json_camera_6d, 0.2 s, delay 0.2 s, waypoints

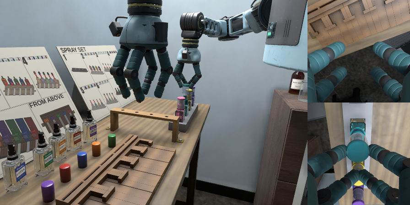R 125 -71 857, -5 96 27, -95 -13 30, 21, tips 18 -19 130, 19 17 131, -19 6 130, -19 -5 130. L -21 -22 432, -4 96 27, 67 -17 72, 32, tips 19 24 131, 19 -24 131, -19 -24 131, -19 24 131. Base. Camera 301, 4 -96 -27
{"right": {"position": [0.125, -0.071, 0.857], "rotation": [-0.323, 0.243, -0.915, -0.945, -0.130, 0.300], "gripper": 0.021, "thumb": [0.018, -0.019, 0.130], "index": [0.019, 0.017, 0.131], "middle": [-0.019, 0.006, 0.130], "ring": [-0.019, -0.005, 0.130]}, "left": {"position": [-0.021, -0.022, 0.432], "rotation": [-0.738, -0.208, 0.642, 0.673, -0.172, 0.719], "gripper": 0.032, "thumb": [0.019, 0.024, 0.131], "index": [0.019, -0.024, 0.131], "middle": [-0.019, -0.024, 0.131], "ring": [-0.019, 0.024, 0.131]}, "base": [0.000, 0.000, 0.000]}

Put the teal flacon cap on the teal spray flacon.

{"right": {"position": [0.125, -0.069, 0.857], "rotation": [-0.320, 0.241, -0.916, -0.947, -0.123, 0.298], "gripper": 0.007, "thumb": [0.018, -0.008, 0.127], "index": [0.019, 0.000, 0.124], "middle": [-0.019, -0.009, 0.122], "ring": [-0.019, 0.010, 0.122]}, "left": {"position": [-0.021, -0.022, 0.433], "rotation": [-0.738, -0.208, 0.642, 0.673, -0.172, 0.719], "gripper": 0.032, "thumb": [0.019, 0.024, 0.131], "index": [0.019, -0.024, 0.131], "middle": [-0.019, -0.023, 0.131], "ring": [-0.019, 0.024, 0.131]}, "base": [0.000, 0.000, 0.000]}
